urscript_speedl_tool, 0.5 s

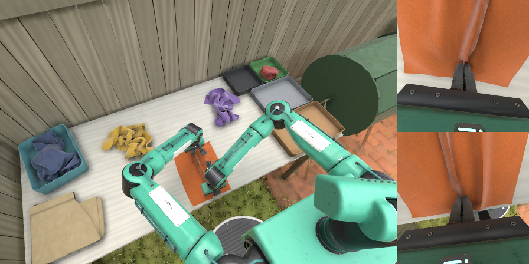R 88 1053 311, 0 100 0, 91 0 41, 2. L -8 1053 530, 0 100 0, -91 0 -41, 2. Base. Camera 1067, 2 85 53, 100 -2 0

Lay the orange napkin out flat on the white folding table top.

speedl(in_tool([-0.002, 0.002, -0.068, 0.00, 0.00, 0.00]), a=5) # right
rq_move(248) # right
speedl(in_tool([0.001, 0.001, -0.068, 0.00, 0.00, 0.00]), a=5) # left
rq_move(250) # left
set_base([0.000, 0.000, 0.000])
